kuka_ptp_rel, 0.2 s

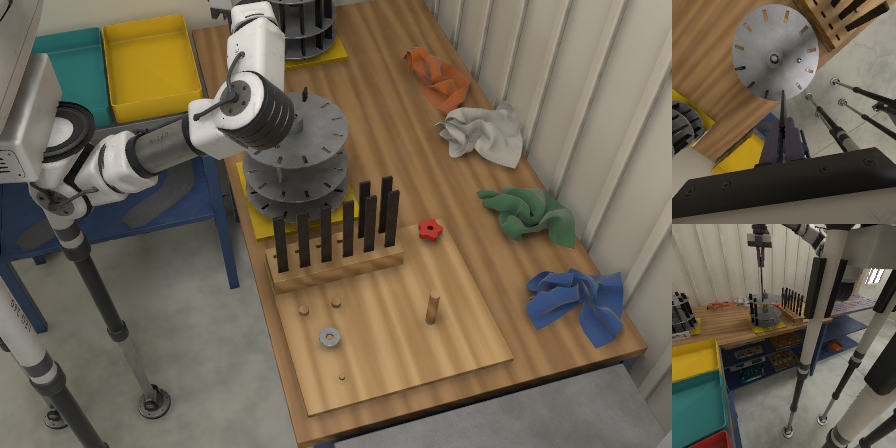R joints 16 116 -64 107 -57 104 119, 513 287 1219, 0 0 -100, -30 -95 0, 5. Torso joints 686. Base. Camera 616 -812 1987, 4 64 -77, 100 -7 0

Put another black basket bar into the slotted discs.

PTP_REL {A1 -0.42, A2 0.19, A3 -0.18, A4 0.39, A5 0.16, A6 -0.44, A7 0.69}
GRIP(0.5)
